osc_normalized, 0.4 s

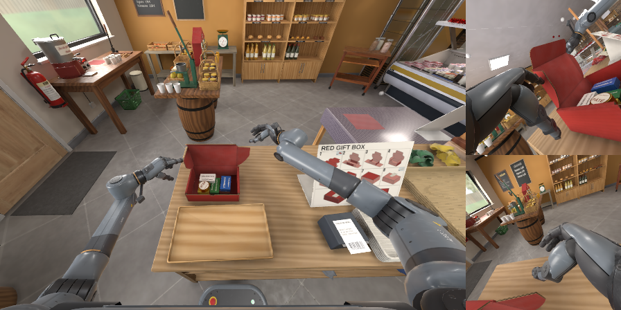R 723 -99 1042, 21 79 -58, 97 -26 0, 49, tips 17 14 123, 26 79 125, 6 80 124, -16 80 121. L 592 264 955, 50 -55 -67, -46 50 -74, 71, tips 17 13 122, 29 -106 124, 6 -44 75, -13 -40 66. Base. Head 0 46. Camera 131 0 1522, 70 0 -72, 0 -100 0

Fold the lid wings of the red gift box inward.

[0.066, 0.106, -0.267, 0.000, 0.034, -0.087, 0.00, 0.000, 0.000, 0.000, 0.000, 0.000, 0.000, 0.000, 0.000, 0.000, 0.000, 0.000, 0.000, 0.000, 0.000, 0.000, 0.000, 0.000, 0.000, -0.50, 0.000, 0.000, 0.000, 0.000, 0.000, 0.000, 0.000, 0.000, 0.000, 0.000, 0.000, 0.000, 0.000, 0.000, 0.000, 0.000, 0.000]
